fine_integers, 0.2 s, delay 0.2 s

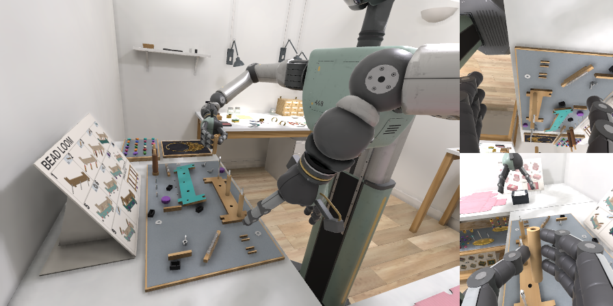R 409 -257 189, 24 93 -26, 97 -24 1, 12, tips 0 -16 146, 23 13 146, 0 13 147, -23 12 147. L 429 174 169, -5 -41 -91, 99 -12 0, 126, tips 0 76 145, 23 -74 147, 0 -74 147, -23 -74 147. Camera 720 466 456, -43 -82 -37, -90 43 9
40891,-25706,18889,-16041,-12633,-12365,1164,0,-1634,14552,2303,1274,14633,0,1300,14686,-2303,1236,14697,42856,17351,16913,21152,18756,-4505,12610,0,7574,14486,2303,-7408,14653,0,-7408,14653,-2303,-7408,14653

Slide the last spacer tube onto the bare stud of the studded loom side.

39470,-26672,18709,-14890,-11459,-13441,0,0,-1003,14334,2303,890,14483,0,1022,14593,-2303,835,14569,42853,17371,16911,21149,18752,-4508,12610,0,7575,14485,2303,-7409,14653,0,-7409,14653,-2303,-7409,14653
